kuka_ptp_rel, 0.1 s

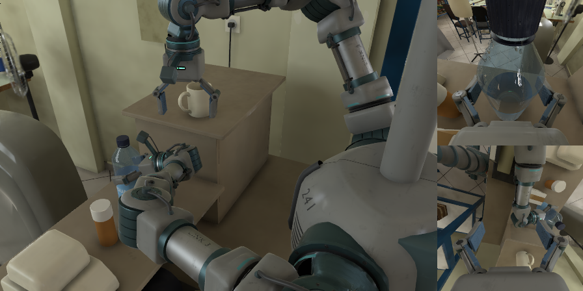R joints 151 18 -121 93 -35 86 126, 397 -63 573, 0 0 -100, 94 34 0, 96. L joints 85 -10 -105 64 20 -81 102, 669 -106 311, 92 18 -35, 19 -98 -1, 96. Torso joints 455. Base. Camera 0 490 901, 43 -74 -51, -87 -50 -1

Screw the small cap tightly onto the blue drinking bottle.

L: GRIP(96.0)
